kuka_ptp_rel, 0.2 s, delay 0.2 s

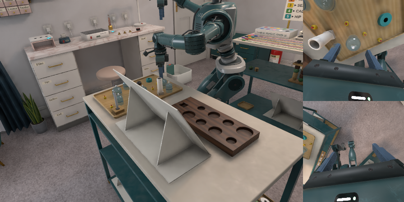R joints 113 51 -77 105 -66 115 -120, 389 -235 337, 0 0 -100, 0 -100 0, 110. L joints 92 73 -98 128 -93 85 -123, 345 283 91, -1 0 -100, 3 -100 0, 78. Torso joints 330. Base. Camera 185 1397 558, 18 -85 -50, -98 -16 -9

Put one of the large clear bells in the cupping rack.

R: PTP_REL {A1 0.03, A2 -0.04, A3 0.00, A4 0.01, A5 0.02, A6 0.01, A7 0.06}
L: PTP_REL {A1 -1.25, A2 0.45, A3 -0.64, A4 0.02, A5 -1.44, A6 -1.22, A7 -0.30}
